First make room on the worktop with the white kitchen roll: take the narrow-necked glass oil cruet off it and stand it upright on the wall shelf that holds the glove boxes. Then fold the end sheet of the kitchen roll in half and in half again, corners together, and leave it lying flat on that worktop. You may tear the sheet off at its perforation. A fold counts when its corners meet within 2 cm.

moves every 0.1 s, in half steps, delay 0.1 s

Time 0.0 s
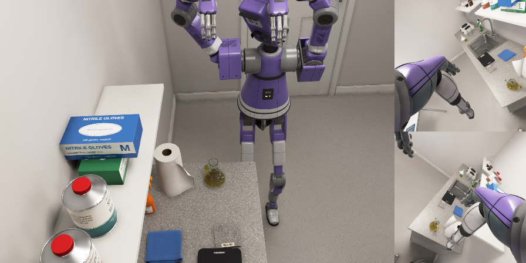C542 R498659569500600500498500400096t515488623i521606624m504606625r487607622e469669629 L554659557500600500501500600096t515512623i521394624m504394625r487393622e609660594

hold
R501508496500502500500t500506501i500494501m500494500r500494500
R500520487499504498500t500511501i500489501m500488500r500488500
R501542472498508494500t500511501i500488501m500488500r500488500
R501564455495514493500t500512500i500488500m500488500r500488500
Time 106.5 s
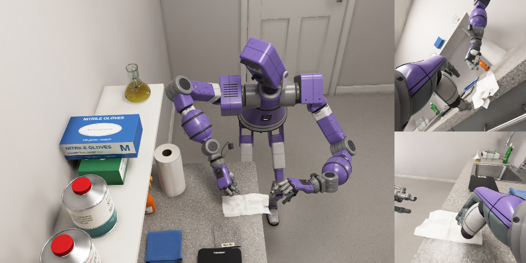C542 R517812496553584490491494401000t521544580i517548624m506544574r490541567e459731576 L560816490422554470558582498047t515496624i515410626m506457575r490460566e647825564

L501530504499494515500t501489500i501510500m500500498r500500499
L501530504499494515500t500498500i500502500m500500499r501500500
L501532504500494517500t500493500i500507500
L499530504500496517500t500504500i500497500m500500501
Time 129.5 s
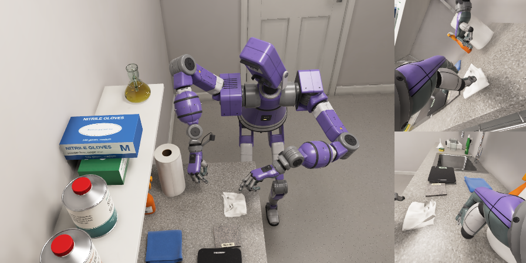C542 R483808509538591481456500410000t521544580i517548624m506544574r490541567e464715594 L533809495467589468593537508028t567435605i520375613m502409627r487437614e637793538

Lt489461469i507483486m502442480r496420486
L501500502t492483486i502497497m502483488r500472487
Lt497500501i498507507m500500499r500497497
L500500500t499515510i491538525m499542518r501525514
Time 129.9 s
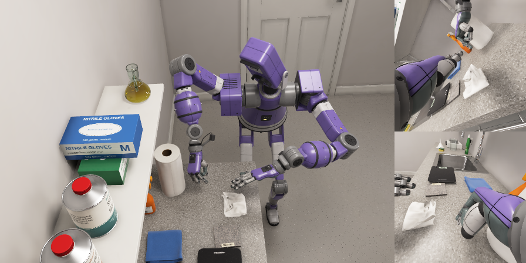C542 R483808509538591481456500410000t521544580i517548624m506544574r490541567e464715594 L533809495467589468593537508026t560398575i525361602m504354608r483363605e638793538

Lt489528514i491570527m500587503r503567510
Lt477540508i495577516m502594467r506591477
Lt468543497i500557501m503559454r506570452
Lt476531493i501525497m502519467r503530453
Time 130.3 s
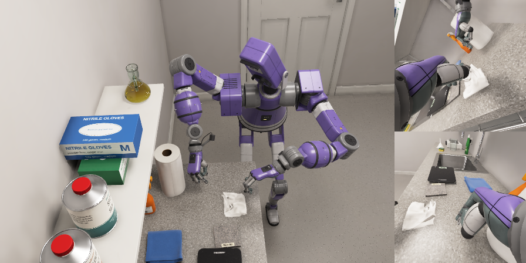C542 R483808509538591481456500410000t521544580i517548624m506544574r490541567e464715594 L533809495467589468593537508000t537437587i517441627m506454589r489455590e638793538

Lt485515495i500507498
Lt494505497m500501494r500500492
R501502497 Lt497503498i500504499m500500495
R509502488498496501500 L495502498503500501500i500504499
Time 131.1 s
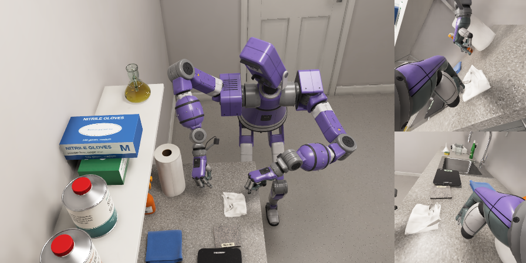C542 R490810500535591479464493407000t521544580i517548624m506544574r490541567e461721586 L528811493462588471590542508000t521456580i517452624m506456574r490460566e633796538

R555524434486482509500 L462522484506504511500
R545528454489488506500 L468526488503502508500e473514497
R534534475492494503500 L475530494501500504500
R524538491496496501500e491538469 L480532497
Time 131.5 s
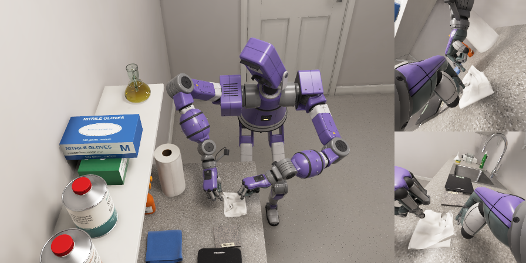C542 R500816489532592476474485405000t521544580i517548624m506544574r490541567e460731574 L521816490457587475588546508000t521456580i517452624m506456574r490460566e627799537

R518538498 L484532497
R513532500 L491530499
R507528502 L496528501
R503522501 L498522501
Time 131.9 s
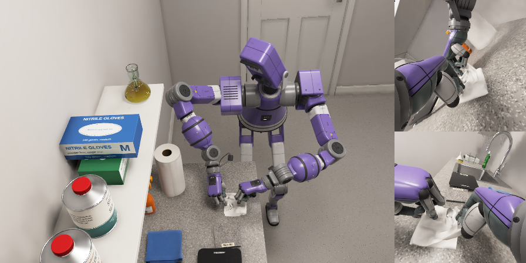C542 R503823489532592476475484405000t521544580i517548624m506544574r490541567e458737570 L519823490457587475588546508000t521456580i517452624m506456574r490460566e625802538

R503520501 L500522500
R502516499 L500518500
R502512499 L502514499
hold
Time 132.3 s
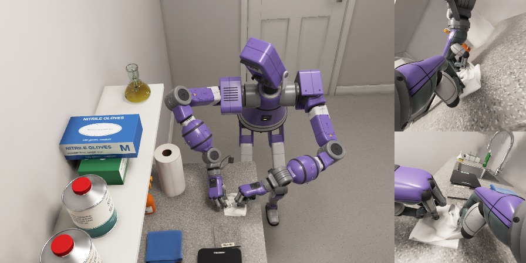C542 R503827489532592476475484404000t521544580i517548624m506544574r490541567e457740569 L519827490457587475588546508000t521456580i517452624m506456574r490460566e624804539

R498502501 L504502501
L506502500
R500502500i500499500 L508502499
L509502501
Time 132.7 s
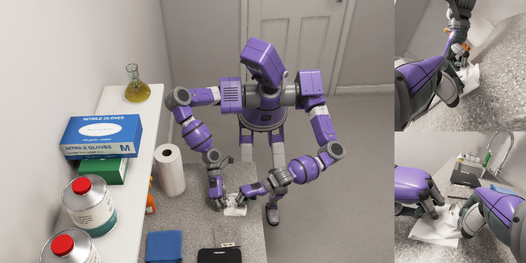C542 R503827489532591476475484405000t521544580i517547624m506544574r490541567e457740569 L520827490457586475588547508000t521456580i517451625m506456574r490460566e625804539

L509502501
Ri500501500 L507502502
L506500500
L506500500
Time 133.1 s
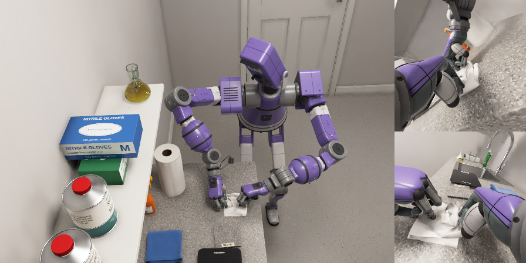C542 R503827489532592476475484405000t521544580i518546624m506544574r490541567e457740569 L521827490457586475588547508000t521456581i517451625m506456574r490460566e627804539

Li501503499
L502502499
Ri499503501
Li500503499
Ri499504501
Ri499504501 Li500504499
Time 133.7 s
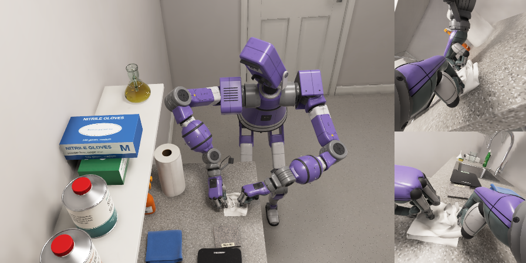C542 R503827489532592476475484405000t521544580i517546624m506544574r490541567e457740569 L522827490457587475588547508000t521456581i517451625m506456574r490460566e627805540

hold
hold
Ri499505502
hold
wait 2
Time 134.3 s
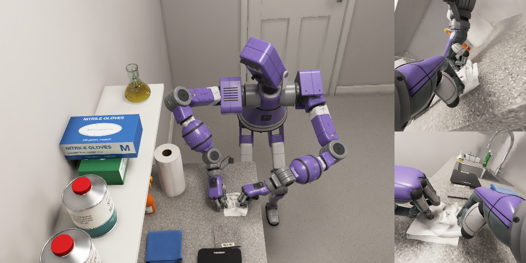C542 R503827489532591476475484405000t521544580i517548625m506544574r490541567e457740569 L522827490457586475588547508000t521456580i517453624m506456574r490460566e627804540

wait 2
R498498501 Li500501500
R496492501
R495480504499502498500i500501500
R496470508497504499500i500498499
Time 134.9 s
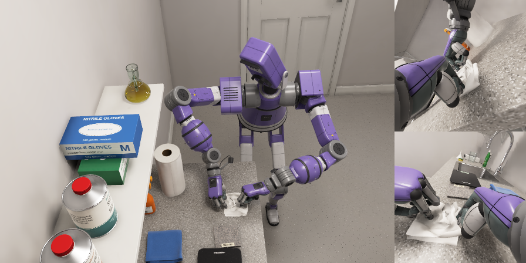C542 R503826489532591476475484405000t521544580i517551625m506544574r490541567e457739571 L522827490457586475588547508000t521456580i517452624m506456574r490460566e627804540

R499460515493512498500i500497499
R504456524490518495500i501496499e492482531
R517462530487524494500e492494520
R529472534485526495500i500499500e495506504
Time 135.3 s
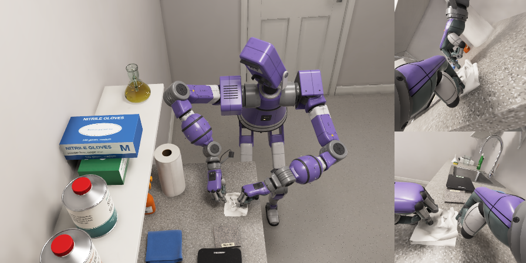C542 R503817493532589467465479409000t521544580i517547624m506544574r490541567e455736576 L522827490457586475588547508000t521456580i517452625m506456574r490460566e627805540

R541490532487524494500i500501500e500520481
R553506528487520494500e506536457
R556518525490518495500e513548442
R554522521490516497500e519550436
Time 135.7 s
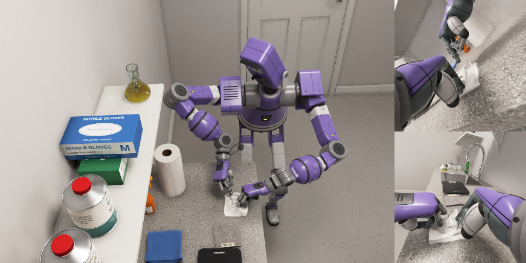C542 R512815499529584454449473418000t521544580i518546624m506544574r490541567e456743569 L522827490457587475588547508000t521456580i517452625m506456574r490460566e627805539

R547526513493510498500e521552441
R535528502497504497500e518548455
R522528496499502498500i499502501e513538470
R514528497e509532478
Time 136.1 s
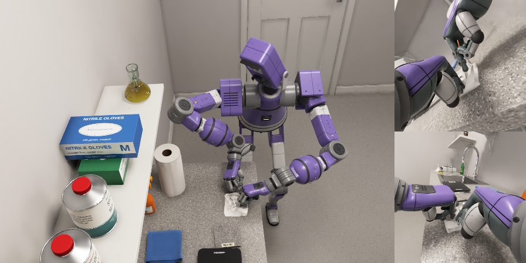C542 R521821501527582449443471423000t521544580i518546624m506544574r490541567e460752559 L522827490457587475588546508000t521456580i517452624m506456574r490460566e627804540

R506528500e500534489
R502522499e498528494
R497520499e495524498
R499512498e494520500
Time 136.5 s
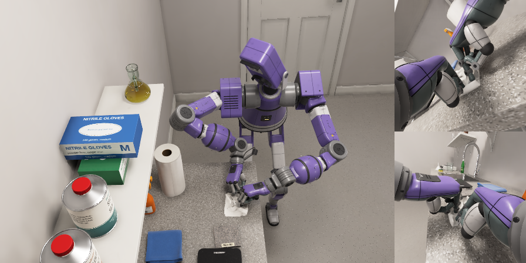C542 R522826501527582449443471423000t521544580i517547624m506544574r490541567e460758557 L522827490457587475588546508000t521456580i517453624m506456574r490460566e627804540

Re494522502 L500500500
L500498500
L495494498502502499500i500501500
Ri500501500 L489492498504502501500
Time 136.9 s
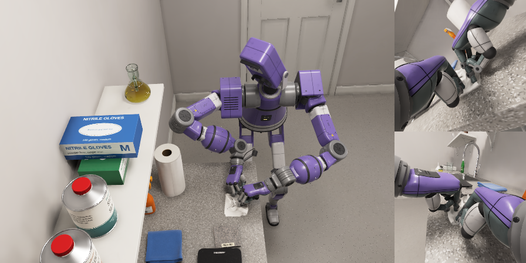C542 R522827501527582449443470423000t521544580i517547624m506544574r490541567e459761557 L522826490457587475588546508000t521456580i517453624m506456574r490460566e627804539

L482492496507504502500i500499500
Ri500502501 L474494492511506502500
L471498489513506502500
Ri499503501 L471502489511506500500i500498501
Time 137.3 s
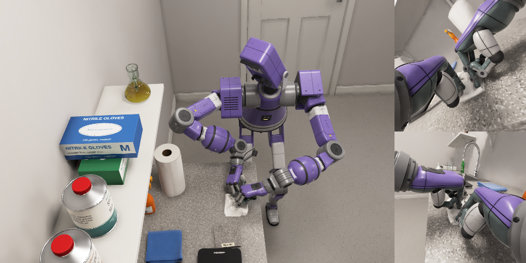C542 R522827501527582449443470423000t521544580i518547624m506544574r490541567e459761557 L518825489455588483588547508000t521456580i518455624m506456574r490460566e620803538

R500502500 L477504489i500498501
Ri499503501 L478506487
L482506485
L482502485
